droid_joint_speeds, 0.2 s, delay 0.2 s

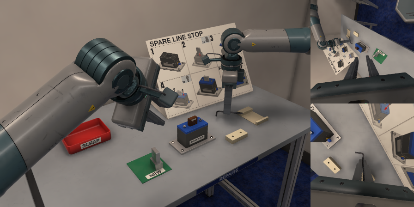R joints 99 75 -97 108 -87 91 8, 517 -486 34, 0 0 -100, 43 -90 0, 5. L joints 90 28 -61 126 -92 72 -64, 484 -70 243, 18 -68 -71, -18 68 -71, 30. Torso joints 604. Base. Camera 122 359 586, 57 -65 -49, -77 -64 -5

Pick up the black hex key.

[0.30, -0.21, -0.05, -0.04, 0.24, 0.32, 0.52, 1.00, -0.01, 0.00, -0.01, 0.01, -0.01, -0.01, 0.00, 0.76, 0.007, 0.000, 0.000, 0.00]
